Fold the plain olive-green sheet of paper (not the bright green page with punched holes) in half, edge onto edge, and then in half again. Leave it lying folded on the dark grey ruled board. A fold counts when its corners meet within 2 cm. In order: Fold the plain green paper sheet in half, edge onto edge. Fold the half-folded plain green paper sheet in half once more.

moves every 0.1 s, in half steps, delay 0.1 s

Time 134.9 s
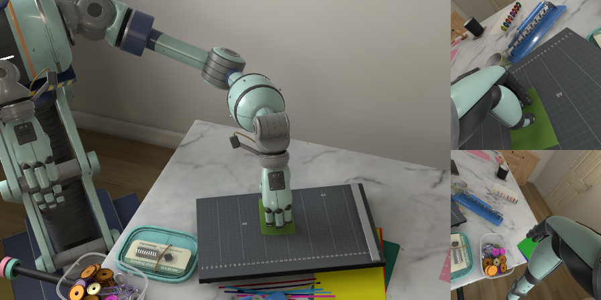C543 R399713464500600499540499408096t515488623i521606624m504606625r487607622e308670468 L507770484498599516491484598014t515470624i521441624m504440625r488444622e480731579

hold
hold
L500492503
L500482503
L500466503500500500500
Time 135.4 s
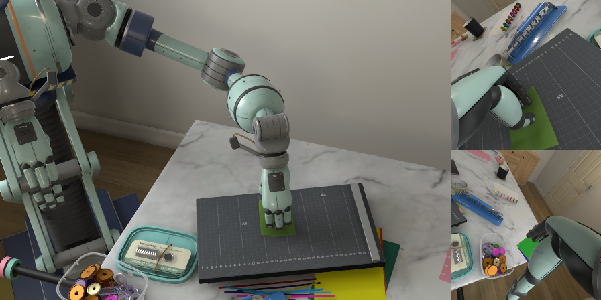C543 R399713464500600499540499408096t515488623i521606624m504606625r487607622e308670468 L507769483498599515491484598014t515469624i521440625m504440625r488444622e480731578

L500454503
L498446504
L498444504t500501500i500497500m500496500r500494500
L500452503
L500464503r500493500
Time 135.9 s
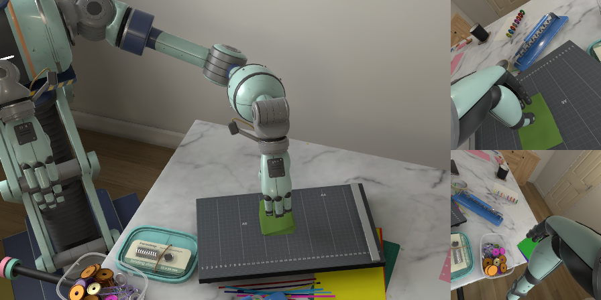C543 R399713464500600499540499408096t515488623i521606624m504606625r487607622e308670468 L507758484499599516491484598015t515469624i521438625m504439625r488442622e482727577

L498482501
L497494502r500498500
hold
hold
L496500508494508499500t500503500i500497500m500498500r500498500
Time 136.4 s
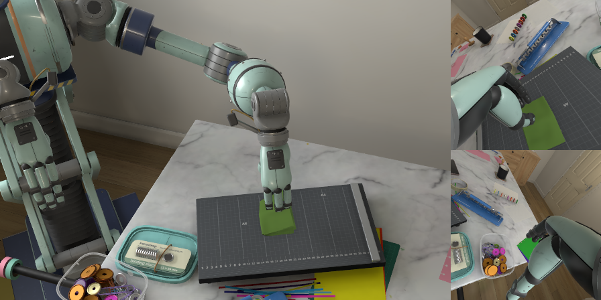C543 R400713464500600499540499408096t515488623i521606624m504606625r487607622e308670468 L507753483499599516491484598019t515470624i521436625m504436625r488435622e482725576

L493500510492512499500t500506500i500494500m500494500r500494500
L495502514490508500500t500509500i500491500m500491500r500491500
L496502515487502499500t500511500i500490500m500490500r500489500
L496506515486500501500t500511500i500489500m500489500r500489500
L495508514488500501500t500511500i500489500m500489500r500489500
